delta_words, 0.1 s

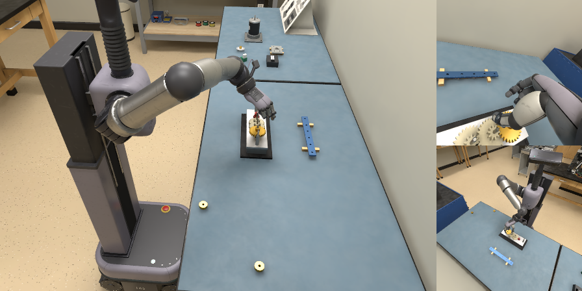R 169 648 893, 30 93 22, 60 -1 -80, 22, tips 13 15 104, 13 64 106, 5 36 62, -8 34 55. Base. Camera 770, 0 66 75, 100 0 0

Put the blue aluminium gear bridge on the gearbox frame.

R right 27 down 5 away 4 tipnear 3 ccw 11 tipleft 4 close 1t500499500i500500499m500500500r500500500 B500500500
